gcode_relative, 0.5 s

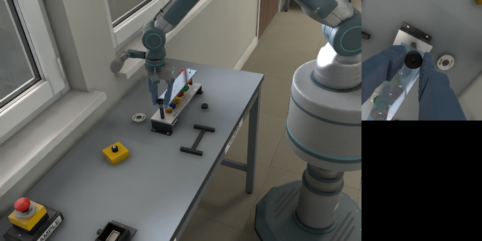R 487 425 130, 7 4 -100, 88 48 8, 26. Base. Camera -342 1108 858, 57 -55 -61, -73 -68 -8

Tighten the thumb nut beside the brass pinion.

G91 G1 X-1.0 Y-10.9 Z0.8 A0.3 B0.0 C-49.5 S0.1
